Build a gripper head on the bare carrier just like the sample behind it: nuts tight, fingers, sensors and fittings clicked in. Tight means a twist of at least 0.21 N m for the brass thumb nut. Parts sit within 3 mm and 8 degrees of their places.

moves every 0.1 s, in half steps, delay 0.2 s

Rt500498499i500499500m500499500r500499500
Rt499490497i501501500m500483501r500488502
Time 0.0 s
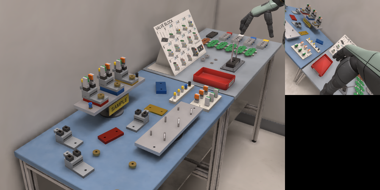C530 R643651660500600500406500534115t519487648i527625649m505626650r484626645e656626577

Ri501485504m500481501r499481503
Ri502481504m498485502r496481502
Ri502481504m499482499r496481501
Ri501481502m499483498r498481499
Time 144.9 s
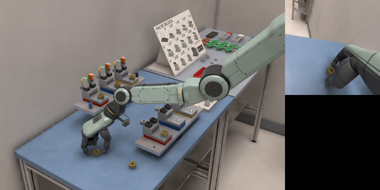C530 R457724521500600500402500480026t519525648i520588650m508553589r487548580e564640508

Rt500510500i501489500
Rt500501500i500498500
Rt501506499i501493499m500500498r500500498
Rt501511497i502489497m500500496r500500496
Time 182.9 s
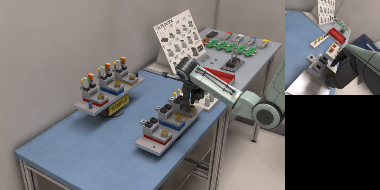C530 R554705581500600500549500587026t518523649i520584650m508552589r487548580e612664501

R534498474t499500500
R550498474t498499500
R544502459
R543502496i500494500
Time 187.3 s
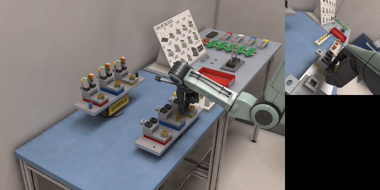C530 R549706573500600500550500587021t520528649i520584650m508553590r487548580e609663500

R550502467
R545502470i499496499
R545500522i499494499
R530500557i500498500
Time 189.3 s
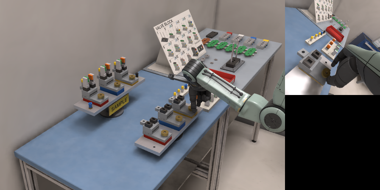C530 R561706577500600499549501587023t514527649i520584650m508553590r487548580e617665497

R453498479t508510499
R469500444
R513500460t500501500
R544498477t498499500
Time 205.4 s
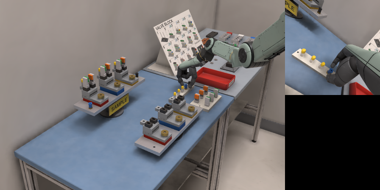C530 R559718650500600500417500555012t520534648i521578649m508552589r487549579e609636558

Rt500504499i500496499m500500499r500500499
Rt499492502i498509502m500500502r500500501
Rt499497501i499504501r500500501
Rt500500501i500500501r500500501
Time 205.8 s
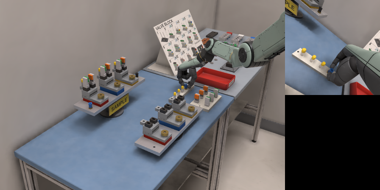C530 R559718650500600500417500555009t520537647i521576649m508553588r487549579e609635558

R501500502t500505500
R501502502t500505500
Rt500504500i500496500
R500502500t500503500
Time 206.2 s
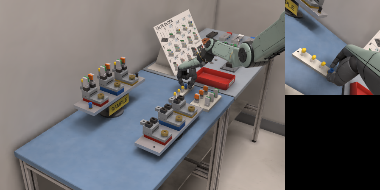C530 R559718650500600500417500555010t520536648i521577650m508552590r487548580e609635559

R500502500t500503500i500496500
R500502500t500503500i501496500
Rt500504500
Rt500502499i500498499
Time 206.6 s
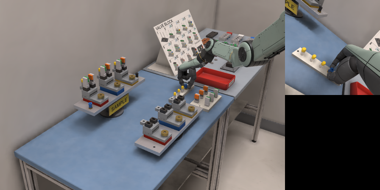C530 R559719650500600500417500555003t520540648i521573650m508552590r487548580e609635559

R500498500t501508497i501492497m500500497r500500497
R500482500t501514495i502486495m500499496r500500496
R499462498t502516495i503484495
R498438492500496500500t501515495m500500496r500500496
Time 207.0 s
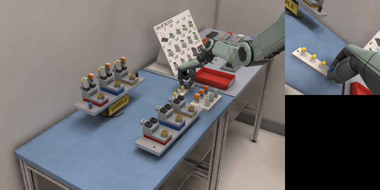C530 R559719651500600500417500555001t520542648i521571650m508552589r487548579e609635559

R495418487500490500500m500500496
R491412473500488500500t502515495m500500496r500500497
R485416458497486499500m500500496r500501497
R481422447497484499500
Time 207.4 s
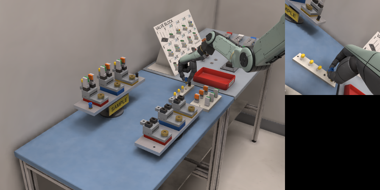C530 R559706649500600501415499553000t519543648i522570650m508552584r487549574e610639555

R474426432497484499500m500500496r500501497
R470432416497484499500
R467438402497482499500t503515495m500501497r500501497
R462446389497480499500
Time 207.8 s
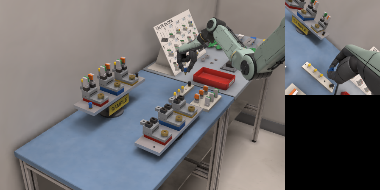C530 R555688638500600501410500543000t519543648i522570650m508552580r487550571e610645548

R459454382497480499500
R456464381496480500500m500501499r500501499
R457474378496480500500
R456480376497480499500
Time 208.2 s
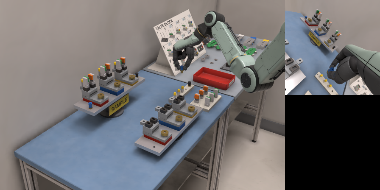C530 R547676615500600502405500531000t519543648i522570650m508553577r487551568e608652536

R455486375497480499500
R455492375496480502500
R455500375496480502500
R456508372497480499500
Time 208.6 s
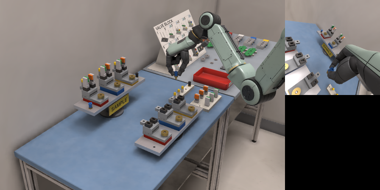C530 R538671588500600502401500517000t519543648i522570650m508554576r487551567e607657524

R456516372497480499500
R458522375498480501500
R457530378498480501500
R458538380496480500500
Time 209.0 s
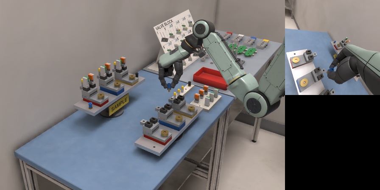C530 R528672561500600501400500502000t519543648i522570650m508554576r487551567e608661511

R461552385496480502500t504515495
R463564393498480501500
R469574410498482501500
R476578432498484501500
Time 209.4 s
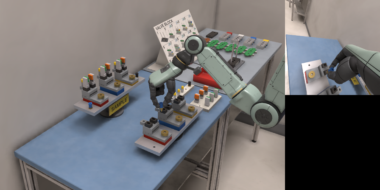C530 R519681535500600501401500488000t520543648i522570650m508554576r487551567e611664500

R486576455499486503500
R492568475499490503500
R496554488498494501500
R498538496498496501500
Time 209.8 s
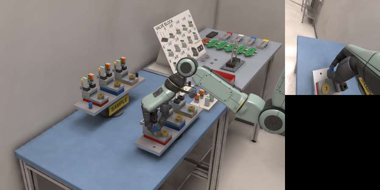C530 R514697519501600501403501475000t521543648i522570650m508554576r487551567e615665495

R499520498
R500508500
hold
hold
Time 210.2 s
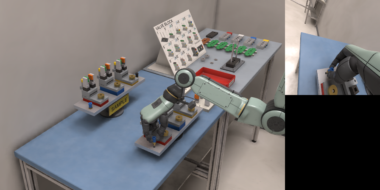C530 R514705518501600500404501472000t521543648i522570650m508554576r487551567e617665494

hold
R502504499
R504508498
hold
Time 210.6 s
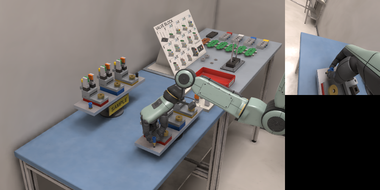C530 R514706518500600500404500472000t521543648i522570650m508554576r487551567e617665494

R500504500
R496504502
R496506502
R498506501
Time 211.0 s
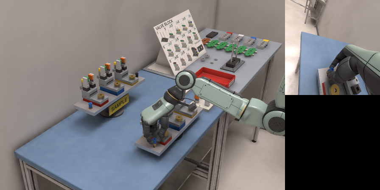C530 R514707518500600500404500472000t521543648i522570650m508554576r487551567e618665494

R502508499
R502508499
R500510500501500502500
R500508500
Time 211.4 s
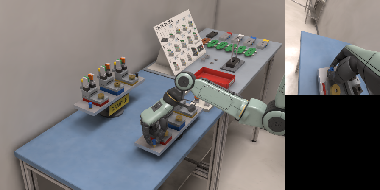C530 R514709518500600500404500472000t521543648i522570650m508554576r487551567e617665494

R500506500
hold
R500502500
hold
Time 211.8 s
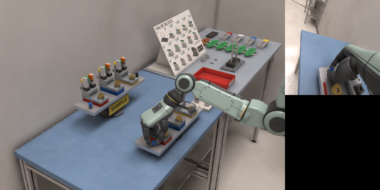C530 R514710518500600500404500472000t521543648i522570650m508554576r487551567e618665494

hold
Rt504523491i503478490
Rt505532486i505469485
R500504500
R500504500t505533486i506469485
R500506500
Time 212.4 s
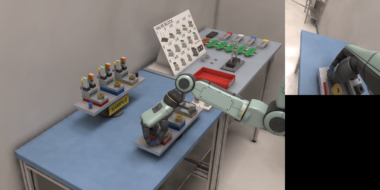C530 R514710518500600500404500472000t521543648i522569649m508554576r487551567e618665494

R500508500
R500510500
hold
R500512500
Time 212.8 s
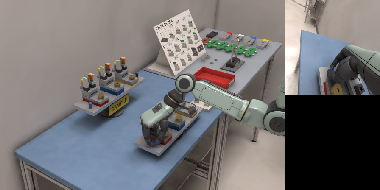C530 R514710518499600500404499472000t521543648i522569649m508554576r487551567e618665494

R500516500
R500518500
R500520500
R499524498t504533485
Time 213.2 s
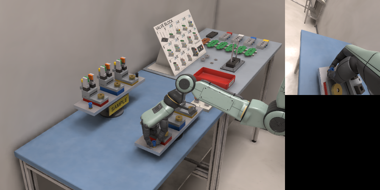C530 R514710518499600500404499472000t521543648i522569649m508554576r487551567e618665494

R498502501500500500500
R498500501499500498500
hold
hold
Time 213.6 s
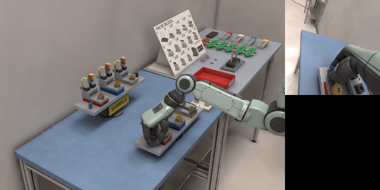C530 R514710518499600500404499472000t520543648i522569649m508554576r487551567e618665493

hold
hold
R500502500t503529488i505473488
R500500500t501513496i502488496
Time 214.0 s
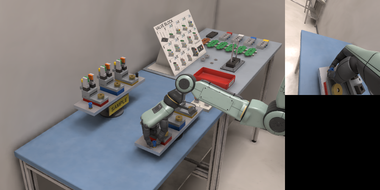C530 R514710518499600500404499472000t520543648i522569649m508554576r487551567e618665494

Rt500499500i501500500
R498498501
Ri500501500
R500494500t500500499
R500480500t500499500i499502500
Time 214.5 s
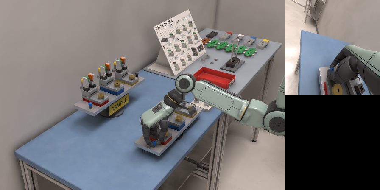C530 R514710518500600500404500472002t520541648i522570650m508554576r487551567e618665494

R501462502t500494500i499506500m500500502r500499502
R511444517500506500500t500491500i498510499m500497505r500499506
R527438535500514500500i499508500m500499509r500498509
R547444564499520498500t500497500i499504500m500500505r500498508
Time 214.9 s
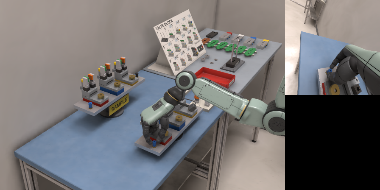C530 R514706518499600500404499472006t520539648i522573650m508554576r487551568e618665494

R560454588499524498500m500500503r500499506
R564466602499524498500m500500503
R565476608501524497500r500500502
R564482611502526499500
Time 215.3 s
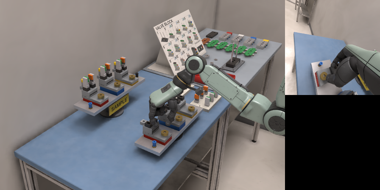C530 R523693531499600500401499486016t520532648i520581650m508552583r487549577e620665495

R561486613502526499500m500500503
R557490614501526497500
R556494617501526497500m500500503
R553498619501526497500
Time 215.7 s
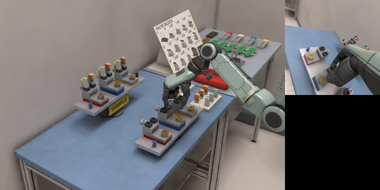C530 R537689555498600500400498505015t520532648i520581650m508552587r487549579e620665498

R549500621501526497500
R545502621502526499500
R541506623504526498500
R538510625504526498500
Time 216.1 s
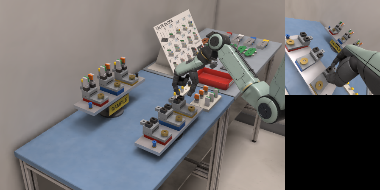C530 R548688580499600499403500524015t520532648i520581650m508552589r487549579e618663509

R536512626502526499500
R532514626502526499500
R527518626502526499500
R524524625502526499500
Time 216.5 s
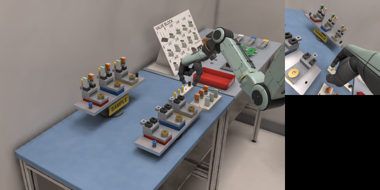C530 R557690607500600499410500543015t520532648i520581650m508552589r487549579e616659523

R521528622504526500500
R516532609504524500500
R511534596504520500500
R509538583504518500500
